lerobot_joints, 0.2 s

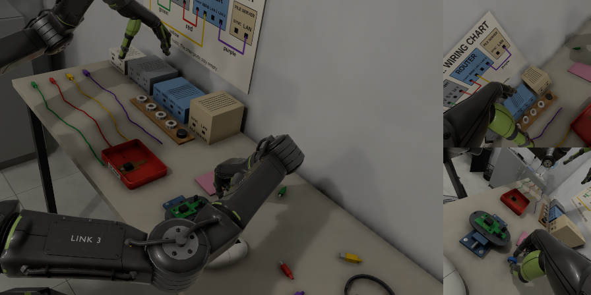R joints 83 29 -73 57 -66 90 102, 552 -147 27, 0 0 -100, -29 96 0, 5, tips 15 31 124, 16 60 125, 6 43 74, -10 40 66, -21 39 59. L joints 88 40 -42 106 65 -115 47, 483 216 239, 0 0 -100, -100 0 0, 96, tips 15 12 123, 21 -106 124, 4 -106 125, -13 -107 122, -28 -104 102. Torso joints 280. Base. Camera 153 -697 685, 44 67 -60, 87 -47 12
{"right_j1.pos": 82.7, "right_j2.pos": 28.8, "right_j3.pos": -72.8, "right_j4.pos": 57.3, "right_j5.pos": -66.5, "right_j6.pos": 90.4, "right_j7.pos": 102.4, "right_grip.pos": 5, "right_thumb_x.pos": 15.2, "right_thumb_y.pos": 31.5, "right_thumb_z.pos": 123.8, "right_index_x.pos": 15.9, "right_index_y.pos": 59.7, "right_index_z.pos": 125.3, "right_middle_x.pos": 6.2, "right_middle_y.pos": 43.4, "right_middle_z.pos": 73.8, "right_ring_x.pos": -9.8, "right_ring_y.pos": 40.3, "right_ring_z.pos": 65.8, "right_little_x.pos": -21.1, "right_little_y.pos": 39.1, "right_little_z.pos": 59.1, "left_j1.pos": 87.9, "left_j2.pos": 40.5, "left_j3.pos": -41.6, "left_j4.pos": 105.7, "left_j5.pos": 65.3, "left_j6.pos": -115.3, "left_j7.pos": 47.1, "left_grip.pos": 100, "left_thumb_x.pos": 15.0, "left_thumb_y.pos": 12.0, "left_thumb_z.pos": 123.1, "left_index_x.pos": 21.1, "left_index_y.pos": -105.6, "left_index_z.pos": 124.2, "left_middle_x.pos": 4.0, "left_middle_y.pos": -106.2, "left_middle_z.pos": 125.3, "left_ring_x.pos": -12.6, "left_ring_y.pos": -106.9, "left_ring_z.pos": 121.5, "left_little_x.pos": -28.2, "left_little_y.pos": -104.4, "left_little_z.pos": 102.2, "t1.pos": 280.1, "forward.pos": 0.0, "left.pos": 0.0, "turn_left.pos": 0.0}

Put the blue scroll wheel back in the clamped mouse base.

{"right_j1.pos": 82.7, "right_j2.pos": 28.8, "right_j3.pos": -72.8, "right_j4.pos": 57.3, "right_j5.pos": -66.5, "right_j6.pos": 90.4, "right_j7.pos": 102.4, "right_grip.pos": 2, "right_thumb_x.pos": 15.2, "right_thumb_y.pos": 34.2, "right_thumb_z.pos": 123.8, "right_index_x.pos": 16.4, "right_index_y.pos": 56.4, "right_index_z.pos": 125.3, "right_middle_x.pos": 6.1, "right_middle_y.pos": 43.9, "right_middle_z.pos": 73.5, "right_ring_x.pos": -10.0, "right_ring_y.pos": 40.2, "right_ring_z.pos": 65.3, "right_little_x.pos": -21.6, "right_little_y.pos": 39.1, "right_little_z.pos": 58.8, "left_j1.pos": 87.9, "left_j2.pos": 40.5, "left_j3.pos": -41.6, "left_j4.pos": 105.7, "left_j5.pos": 65.3, "left_j6.pos": -115.3, "left_j7.pos": 47.1, "left_grip.pos": 100, "left_thumb_x.pos": 15.0, "left_thumb_y.pos": 12.0, "left_thumb_z.pos": 123.1, "left_index_x.pos": 21.1, "left_index_y.pos": -105.6, "left_index_z.pos": 124.2, "left_middle_x.pos": 4.0, "left_middle_y.pos": -106.2, "left_middle_z.pos": 125.3, "left_ring_x.pos": -12.6, "left_ring_y.pos": -106.9, "left_ring_z.pos": 121.5, "left_little_x.pos": -28.2, "left_little_y.pos": -104.4, "left_little_z.pos": 102.2, "t1.pos": 280.1, "forward.pos": 0.0, "left.pos": 0.1, "turn_left.pos": 0.0}
